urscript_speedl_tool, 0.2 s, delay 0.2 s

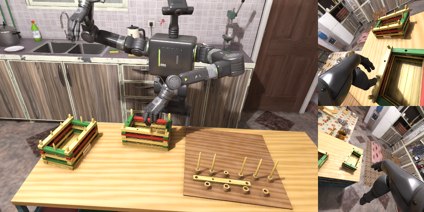R -397 304 1164, 1 100 0, -39 0 -92, 96, tips 15 -12 123, 21 106 124, 4 106 125, -13 107 122, -28 104 102. L -24 632 847, -4 100 0, 79 3 62, 25, tips 15 -27 124, 24 -67 125, 6 -67 125, -10 -40 66, -21 -39 60. Base. Camera 806, 1 54 84, 100 -2 0

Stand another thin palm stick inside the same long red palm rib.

speedl(in_tool([-0.002, 0.001, 0.001, 0.00, 0.00, 0.00]), a=5) # right
rq_move(0) # right
set_thumb([0.000, 0.000, 0.000]) # right
set_index([0.000, 0.000, 0.000]) # right
set_middle([0.000, 0.000, 0.000]) # right
set_ring([0.000, 0.000, 0.000]) # right
set_little([0.000, 0.000, 0.000]) # right
speedl(in_tool([-0.171, 0.056, -0.006, 0.00, -0.01, -0.38]), a=5) # left
rq_move(189) # left
set_thumb([0.000, 0.000, 0.000]) # left
set_index([0.000, 0.000, 0.000]) # left
set_middle([0.000, 0.000, 0.000]) # left
set_ring([0.000, 0.000, 0.000]) # left
set_little([0.000, 0.000, 0.000]) # left
set_base([0.000, 0.000, 0.00])
